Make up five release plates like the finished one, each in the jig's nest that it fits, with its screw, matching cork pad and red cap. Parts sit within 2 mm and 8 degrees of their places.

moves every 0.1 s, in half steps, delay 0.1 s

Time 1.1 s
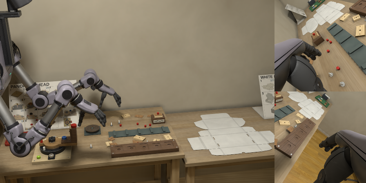C522 R439697628500600500599500513096t515488623i526605624m505606625r484606622l460602603e365702588 L452724736500600500401500487096t515512623i526395624m505394625r484394622l460398603e356702712

hold
R500496500 L500496500
R500486500e500486500 L500486500e500486500
R500474500e498472499 L500474500e500472500
R500462500e498460499 L502462501e500460500
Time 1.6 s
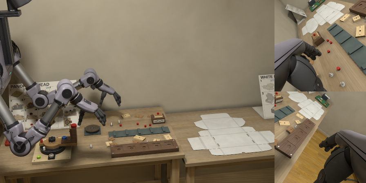C522 R439694628500600500599500513096t515488623i526605624m505606625r484606622l460602603e366699588 L452720736500600500401500487096t515512623i526395624m505394625r484394622l460398603e356699712

R500452500e504456500 L500454500e502456501
R500444500e509452501 L500444500e504454500
R500450500e504454500 L500448500e503456499
R500458500e500458500 L500458500e500458500
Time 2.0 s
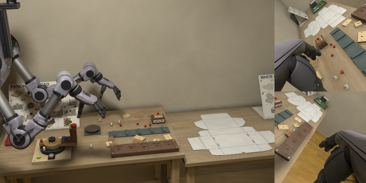C522 R439683628500600500599500513096t515488623i526605624m505606625r484606622l460602603e367689588 L452710736500600500401500487096t515512623i526395624m505394625r484394622l460398603e356689712

R500462500e500460500 L498462499e500460500
R500458500e502458501 L500458500e500458500
R500458500e500458500 L500458500e500458500
R500460500e500458500 L500460500e500458500
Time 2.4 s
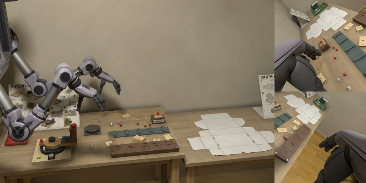C522 R439674628500600500599500513096t515488623i526605624m505606625r484606622l460602603e367681588 L452701736500600500401500487096t515512623i526395624m505394625r484394622l460398603e356681712

R500460500e498460499 L500460500e500458500
R500458500e500458500 L500458500e500458500
R500460500e500458500 L500460500e500458500
R500460500e497460501 L500462500e499458502
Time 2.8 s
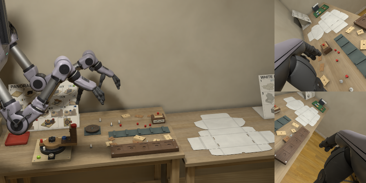C522 R439666628500600500599500513096t515488623i526605624m505606625r484606622l460602603e367672588 L452692736500600500401500487096t515512623i526395624m505394625r484394622l460398603e356672712

R500462500e497458501 L500462500e499458502
R500468500e493462500 L500468500e497460501
R500478500e493470500 L500476500e497468501
hold
